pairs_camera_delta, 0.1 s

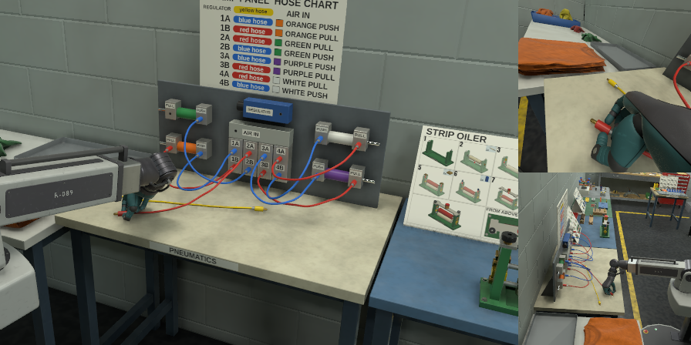R -392 130 1551, -40 90 17, -35 -32 88, 3, tips 18 32 104, 19 62 103, 7 36 87, -8 31 79, -18 32 70. Base. Camera 719, 4 -92 -38

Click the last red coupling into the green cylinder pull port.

position x=+0 y=+4 z=+0 rotation rx=-0.4 ry=+0.1 rz=+0.0 grip=-2 thumb thumb_x=+0 thumb_y=+3 thumb_z=+0 index index_x=+0 index_y=-3 index_z=+1 middle middle_x=+0 middle_y=+0 middle_z=+0 ring ring_x=+0 ring_y=+0 ring_z=+0 little little_x=+0 little_y=+0 little_z=+0
